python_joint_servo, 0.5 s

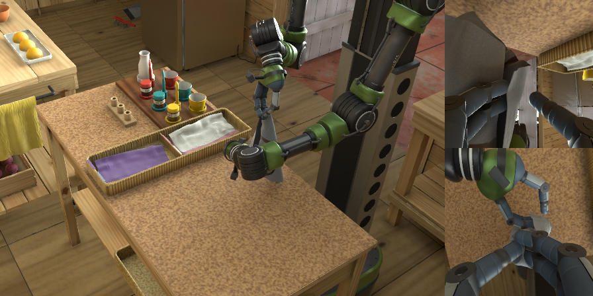R joints -30 -2 133 30 -92 133, 402 24 307, 22 9 -97, -7 -99 -10, 0, tips 0 -3 142, 12 4 145, -12 3 144. L joints -7 15 70 69 -94 150, 428 -4 166, -72 -48 -51, 53 -85 6, 22, tips 0 20 145, 12 -19 147, -12 -20 147. Torso joints 756. Base. Camera 1273 999 1183, -47 -63 -61, -82 57 3
right.servo_j([-0.529, -0.034, 2.321, 0.523, -1.610, 2.314])
right.gripper.move(0.000)
right.move_thumb(0.000, -0.003, 0.142)
right.move_index(0.012, 0.004, 0.145)
right.move_middle(-0.012, 0.003, 0.144)
left.servo_j([-0.123, 0.266, 1.214, 1.198, -1.634, 2.611])
left.gripper.move(0.022)
left.move_thumb(0.000, 0.020, 0.145)
left.move_index(0.012, -0.019, 0.147)
left.move_middle(-0.012, -0.020, 0.147)
torso.move(0.756)
base.move(0.000, 0.000, 0.000)

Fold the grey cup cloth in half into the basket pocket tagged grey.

right.move_thumb(0.000, 0.009, 0.135)
right.move_index(0.012, -0.008, 0.139)
right.move_middle(-0.012, -0.008, 0.139)
left.servo_j([-0.132, 0.263, 1.213, 1.200, -1.623, 2.611])
left.gripper.move(0.023)
left.move_thumb(0.000, 0.020, 0.146)
